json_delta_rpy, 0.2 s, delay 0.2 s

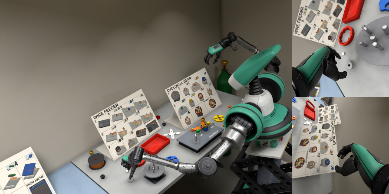R 486 -318 337, 32 -7 -95, 65 74 16, 32, tips 15 23 124, 24 70 125, 6 70 125, -10 40 66, -22 39 60. L 538 603 59, 23 25 -94, -74 68 0, 33, tips 15 -14 124, 15 -79 126, 7 -44 74, -10 -41 66, -21 -39 59. Base. Camera -353 1464 1169, 56 -68 -48, -81 -58 -12

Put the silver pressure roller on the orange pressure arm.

{"right": {"position": {"x": 0.2, "y": -0.3, "z": -0.1}, "grip": 0.34}, "left": {"position": {"x": -0.3, "y": 1.3, "z": -17.4}, "grip": 0.35}}
